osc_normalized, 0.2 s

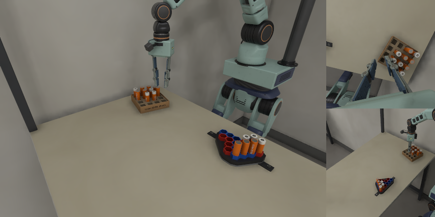R 489 -152 144, 0 0 -100, 52 -85 0, 32. Base. Camera 978 472 462, -54 -68 -50, -78 62 0

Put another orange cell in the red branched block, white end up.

[-0.014, -0.246, -0.062, 0.000, 0.000, 0.000, 0.54, 0.000, 0.000, 0.000]
